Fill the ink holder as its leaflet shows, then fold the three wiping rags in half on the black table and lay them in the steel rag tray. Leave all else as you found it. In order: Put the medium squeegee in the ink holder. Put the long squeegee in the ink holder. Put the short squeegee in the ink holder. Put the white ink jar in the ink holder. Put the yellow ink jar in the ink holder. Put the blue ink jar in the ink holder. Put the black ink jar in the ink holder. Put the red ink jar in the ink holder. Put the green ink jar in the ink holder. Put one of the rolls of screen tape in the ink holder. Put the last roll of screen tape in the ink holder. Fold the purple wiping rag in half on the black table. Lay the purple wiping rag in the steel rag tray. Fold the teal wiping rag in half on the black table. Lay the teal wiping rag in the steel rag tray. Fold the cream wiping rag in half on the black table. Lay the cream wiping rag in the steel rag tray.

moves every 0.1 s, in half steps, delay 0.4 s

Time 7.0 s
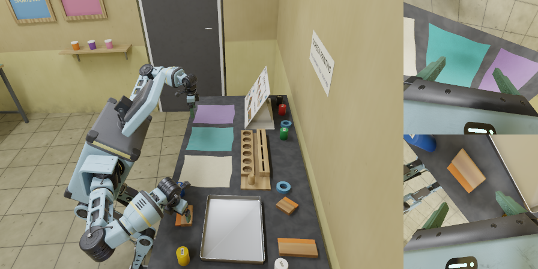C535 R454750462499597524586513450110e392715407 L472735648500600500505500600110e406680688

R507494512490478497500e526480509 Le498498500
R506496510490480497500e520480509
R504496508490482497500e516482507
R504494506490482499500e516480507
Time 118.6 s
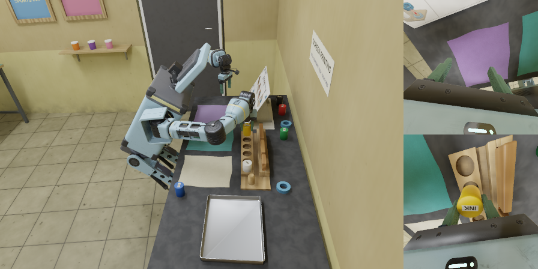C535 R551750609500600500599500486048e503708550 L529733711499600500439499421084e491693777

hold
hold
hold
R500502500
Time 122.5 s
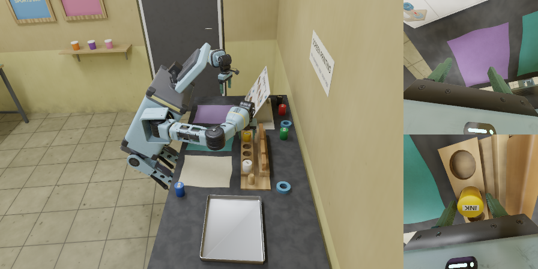C535 R551764609500600500599500486068e503714548 L529733711499600500439499420084e491693777

R500478500
R500470500
R500462498
R497458494
R488462485500504500500
R477468477500508500500
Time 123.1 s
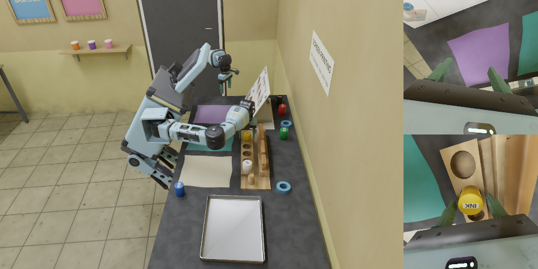C535 R551761609500600501599500486068e503713548 L529733711499600500439499420084e491693777

R465476464500510500500
R458484455500512500504
R453494447500514502500e461492444
R447500444498516502500
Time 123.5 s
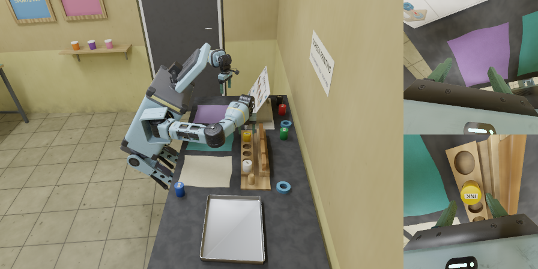C535 R550753607500600501599500485068e502709547 L529733711499600500439499420084e491693777

R442502441498516500500
R440500439500516500500
R442498439500516502500
R444498440500516502500
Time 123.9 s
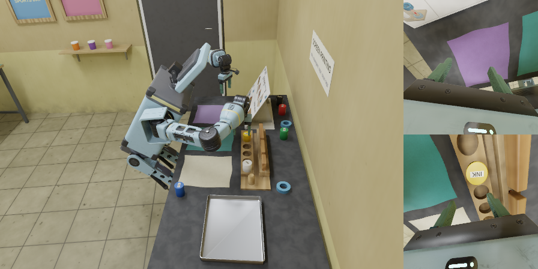C535 R541749598500600501597500476072e495708537 L529733711499600500439499420084e491693777

R444498440500516502500
R442498439500516500500
R440500439500518500500
R440500441500518502500
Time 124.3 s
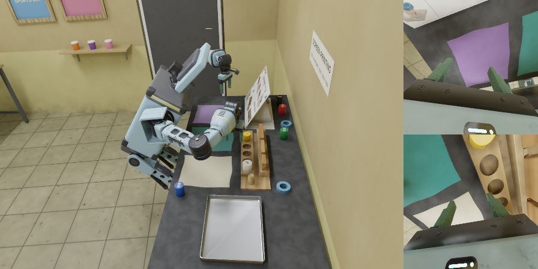C535 R528749584501600500593499464072e483709523 L529733711499600500439499420084e491693777

R442500441500516502500
R442502441500516502500
R440500439498516500500
R440496439498516500504
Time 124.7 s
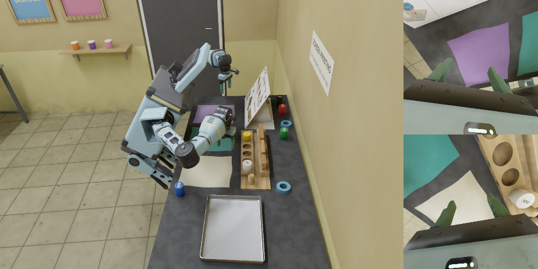C535 R515749571501600500588499452072e467710512 L529733711499600500439499420084e491693777

R442496439500516502500
R444498438500516502500
R444498440500516500500
R442498441500516500500
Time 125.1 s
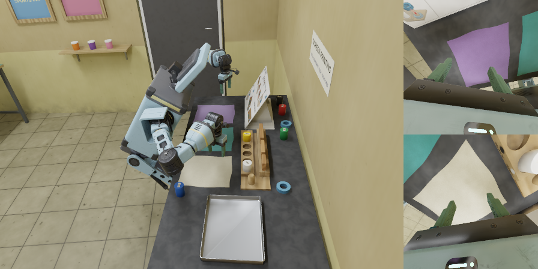C535 R502749558501600500581500442072e448712505 L529733711499600500439499420084e491693777

R442500441500518500500e410512505
R442500443498518500500
R442498441498516500500
R442498439500516502500
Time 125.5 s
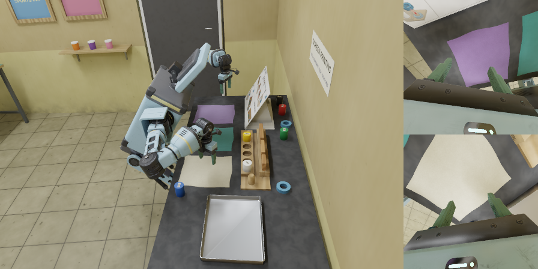C535 R489748544500600500573500432076e426713503 L529733711499600500439499420084e491693777

R442500443500516502500
R445502450500514500500e427488531
R451506460500510500500e430474533
R454508467498508500500e440468534
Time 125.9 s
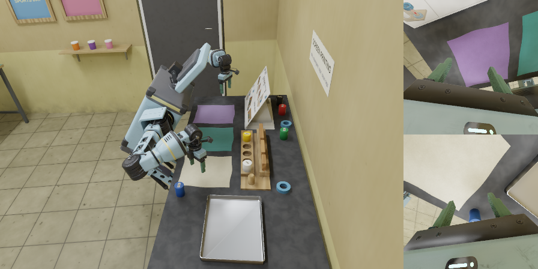C535 R476748531501600500564499423076e406715506 L529733711499600500439499420084e491693777

R457512475498506500500e444466535
R460514483e452468534
R468514490
R477512493
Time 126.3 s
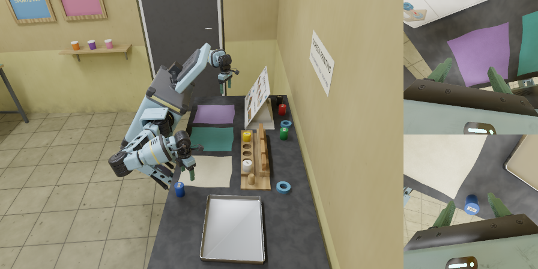C535 R465748521500600500556500417076e390713513 L529733711499600500439499420084e491693777

R485508496
R490506499
hold
hold
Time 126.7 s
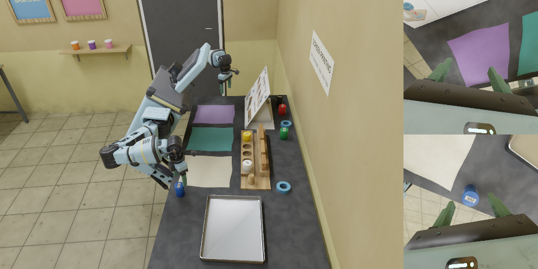C535 R455751516500600500553500415076e379707520 L529733711499600500439499420084e491693777

R500500498
hold
hold
R500502500
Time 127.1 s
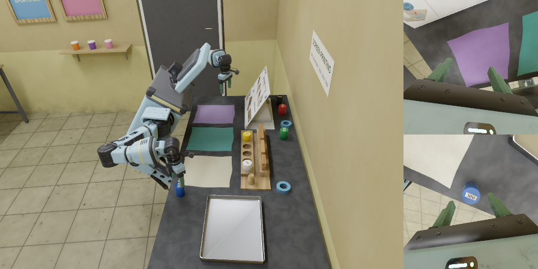C535 R453753515500600500553500415076e377707522 L529733711499600500439499420084e491693777

R498508500
R498516500
R500522500
R500526500
R500528500
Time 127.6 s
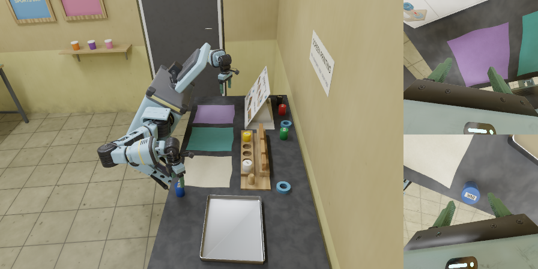C535 R453753515500600500553500415076e376707522 L529733711499600500439499420084e491693777

R498530500
R498530498e500510500
R500526498e498506500
R500524500e502504500
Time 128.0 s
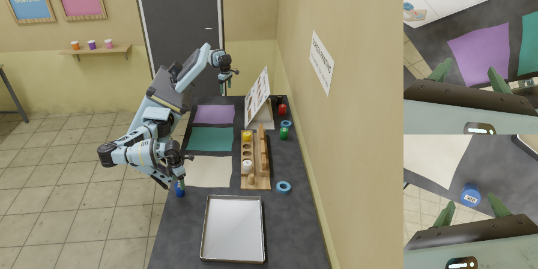C535 R453757515500600500553500415076e376707522 L529733711499600500439499420084e491693777

R500516500e500502500
R500510500
hold
hold
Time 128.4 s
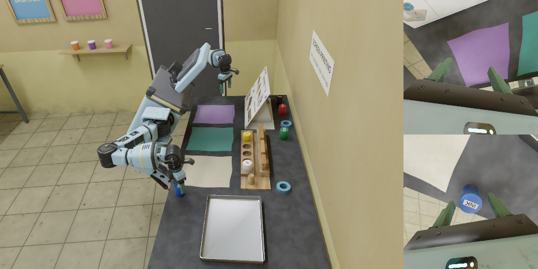C535 R452764515500600500553500415076e376708523 L529733711499600500439499420084e491693777

hold
R500500500500502500460
R500500500500502500460
R500500500500500500460
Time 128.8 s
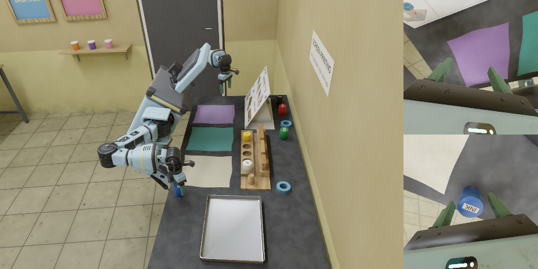C535 R452766515500600500553500415076e375708523 L529733711499600500439499420084e491693777

R500500500500500500460
R500500500500500500490
R500500500500500500490
R500500500500500500490
hold
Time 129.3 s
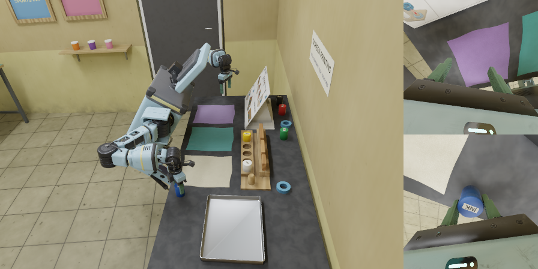C535 R452766515500600500553500415048e375708523 L529733711499600500439499420084e491693777

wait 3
R502494500
R506488501
R510478501
R514470500
R520458501
R525452503e524502481
R529454508500496500500e535508475
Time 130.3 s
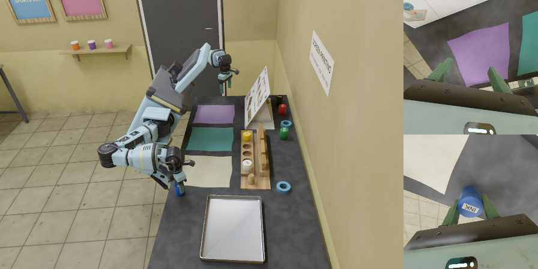C535 R453765515500600500553500415048e376708522 L529733711499600500439499420084e491693777

R534460514502494500500
R541466523502492500500
R546474533500488500500
R552486542500484500500
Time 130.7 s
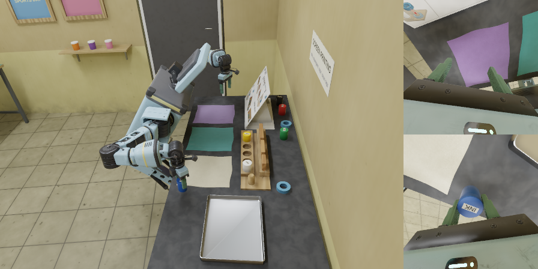C535 R456758515500600500553500415048e380708519 L529733711499600500439499420084e491693777

R557494549500482500500
R559496553500480500500
R559496553500480500500
R561496551500480500500
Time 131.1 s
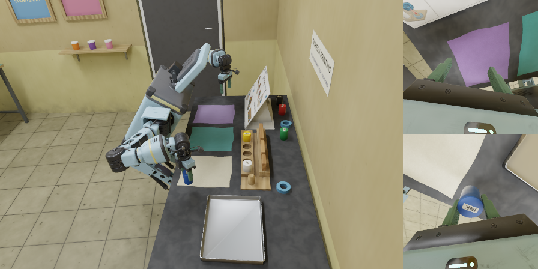C535 R466749520500600500558500419048e390708513 L529733711499600500439499420084e491693777

R561496551500480500500
R561496551500480500500
R563496551502478498500
R561498553502478498500
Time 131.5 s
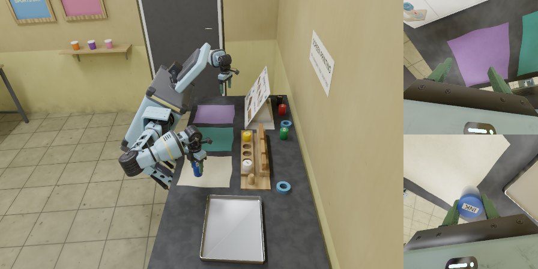C535 R477748530500600500568500427048e408710506 L529733711499600500439499420084e491693777

R561496555500480500500
R562494557500480500500e601510516
R562494557500480500500e593504521
R562494557500480500500e592506527
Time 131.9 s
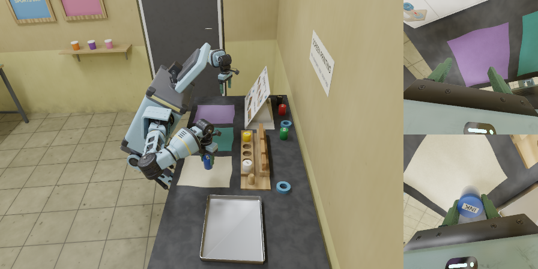C535 R493747543500600500580500440048e430714503 L529733711499600500439499420084e491693777

R564494559500478498500e587496532
R562494557500478498500e577480535
R561492555500480498500e567470534
R561494553502480500500e563474536
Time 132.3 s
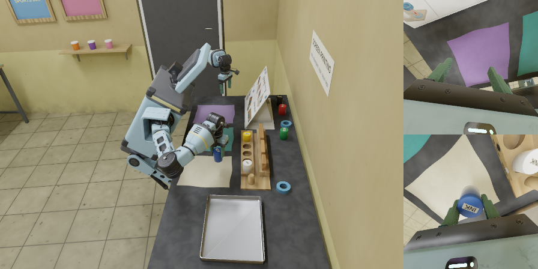C535 R506746555499600500589501453048e452716506 L529733711499600500439499420084e491693777

R561494551502480500500e559474539
R559496549500482498500e558478543
R554498548500484498500e554488544
R550500544500488500500
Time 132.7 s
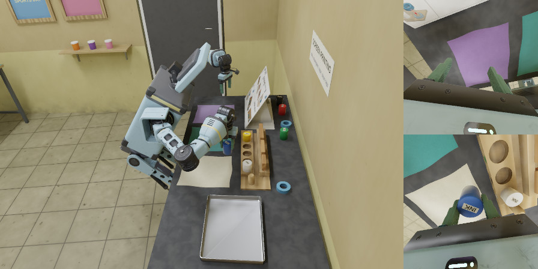C535 R520745568500600500595500468048e470713514 L529733711499600500439499420084e491693777

R545502541500490500500
R543504535
R540506531
R534508528
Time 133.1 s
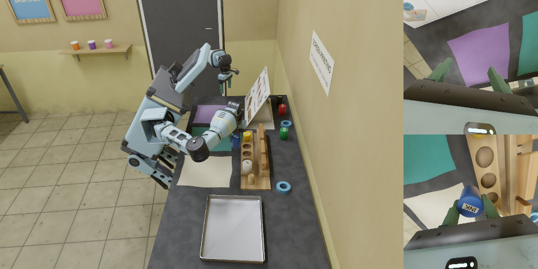C535 R533744579500600500598500482048e483709523 L529733711499600500439499420084e491693777

R529508525
R523512519
R518518516
R511522511
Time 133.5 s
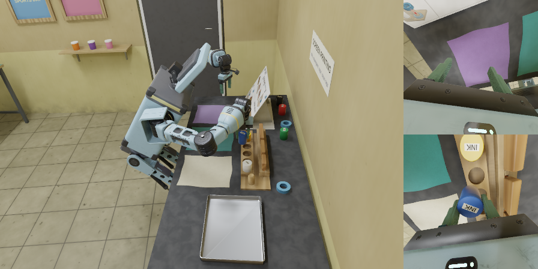C535 R543745587499600500599501487048e492709532 L529733711499600500439499420084e491693777

R505522505
R502520502
R500518502
R500512502
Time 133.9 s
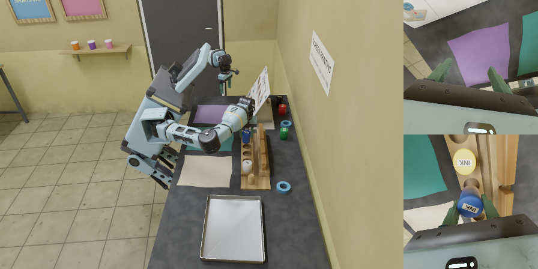C535 R548748591500600500599500487048e496710537 L529733711499600500439499421084e491693777

R500506502
hold
R500500500
hold
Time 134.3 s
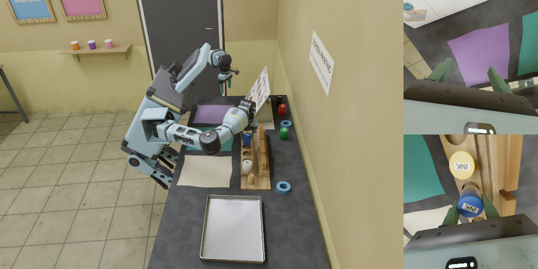C535 R549753592500600500599500487048e496712538 L529733711499600500439499421084e491693777

hold
R500502500
R500506502
R500510502
R500510502
R500510500
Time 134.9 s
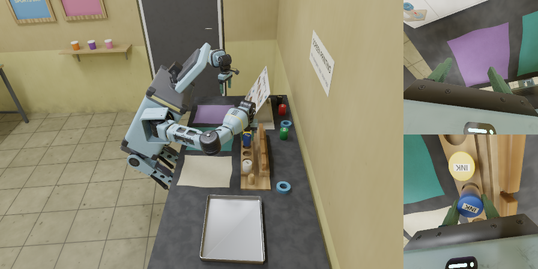C535 R549754592500600500599500487048e496713538 L529733711499600500439499420084e491693777

R500508502
R500508502
R500506502
R500506500e500496500
